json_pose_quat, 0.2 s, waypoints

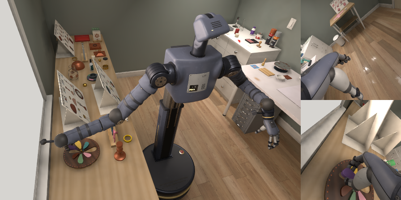R 22 -736 833, 0 0 -100, -98 20 0, 24, tips 15 27 124, 24 66 125, 6 66 125, -10 42 57, -22 41 52. L 387 381 972, 0 0 -100, -100 0 0, 96, tips 15 12 123, 21 -106 124, 4 -106 125, -13 -107 122, -28 -104 102. Base. Camera 862 -578 1890, -70 29 -65, 32 94 7
{"right": {"position": [0.022, -0.736, 0.833], "rotation": [0.002, -0.633, 0.774, 0.000], "gripper": 0.024, "thumb": [0.015, 0.027, 0.124], "index": [0.024, 0.066, 0.125], "middle": [0.006, 0.066, 0.125], "ring": [-0.010, 0.042, 0.057], "little": [-0.022, 0.041, 0.052]}, "left": {"position": [0.387, 0.381, 0.972], "rotation": [0.000, 0.707, -0.707, 0.000], "gripper": 0.096, "thumb": [0.015, 0.012, 0.123], "index": [0.021, -0.106, 0.124], "middle": [0.004, -0.106, 0.125], "ring": [-0.013, -0.107, 0.122], "little": [-0.028, -0.104, 0.102]}, "base": [0.000, 0.000, 0.000]}

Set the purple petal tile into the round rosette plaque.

{"right": {"position": [0.020, -0.734, 0.829], "rotation": [-0.003, -0.633, 0.774, -0.002], "gripper": 0.009, "thumb": [0.016, 0.034, 0.123], "index": [0.024, 0.062, 0.124], "middle": [0.006, 0.063, 0.124], "little": [-0.021, 0.041, 0.052]}}
